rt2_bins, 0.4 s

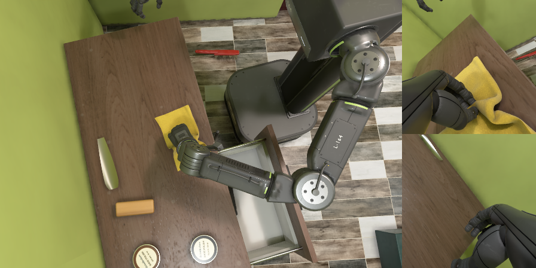R 520 -201 932, 0 0 -100, 95 30 0, 45, tips 13 10 104, 18 68 105, 3 68 105, -10 69 102, -23 70 92. L 518 198 813, 0 -1 -100, -21 98 -1, 0, tips 14 -37 102, 18 -49 105, 3 -49 104, -10 -45 102, -23 -47 92. Camera 528 391 1719, -7 -21 -98, -96 27 1

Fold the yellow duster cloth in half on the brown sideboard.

0 128 128 128 128 128 128 112 128 128 128 128 128 128 128 128 128 128 128 128 128 128 128 128 128 143 128 128 128 255 128 128 128 128 128 128 128 128 128 128 128 128 128 128 128
